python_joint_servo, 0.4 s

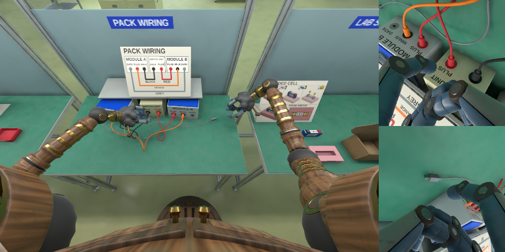R joints 52 43 -60 79 73 -94 -80, 723 -268 132, 1 60 -80, -5 80 60, 0, tips 0 35 114, 25 0 179, -1 -8 139, -25 0 179. L joints 86 60 -106 112 74 -43 -14, 659 277 153, 49 -55 -68, -58 38 -72, 0, tips 0 -35 115, 25 0 179, -1 8 139, -25 0 179. Torso joints 496. Base. Head 0 56. Camera 107 1 878, 56 0 -83, 0 -100 0
right.servo_j([0.908, 0.749, -1.046, 1.385, 1.279, -1.635, -1.388])
right.gripper.move(0.000)
right.move_thumb(0.000, 0.035, 0.114)
right.move_index(0.025, 0.000, 0.179)
right.move_middle(-0.001, -0.008, 0.139)
right.move_ring(-0.025, 0.000, 0.179)
left.servo_j([1.493, 1.043, -1.859, 1.954, 1.286, -0.756, -0.249])
left.gripper.move(0.000)
left.move_thumb(0.000, -0.035, 0.115)
left.move_index(0.025, 0.000, 0.179)
left.move_middle(-0.001, 0.008, 0.139)
left.move_ring(-0.025, 0.000, 0.179)
torso.move(0.496)
base.move(0.000, 0.000, 0.000)
head.move(0.001, 0.978)

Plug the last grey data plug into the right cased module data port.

right.servo_j([0.684, 0.883, -1.071, 1.103, 1.341, -1.653, -1.652])
right.move_thumb(0.000, 0.034, 0.121)
right.move_index(0.025, 0.000, 0.180)
right.move_middle(0.000, -0.016, 0.127)
right.move_ring(-0.025, 0.000, 0.180)
left.servo_j([1.339, 1.021, -1.836, 1.962, 1.326, -0.778, -0.260])
left.move_thumb(0.000, -0.034, 0.121)
left.move_index(0.025, -0.001, 0.179)
left.move_middle(0.000, 0.016, 0.127)
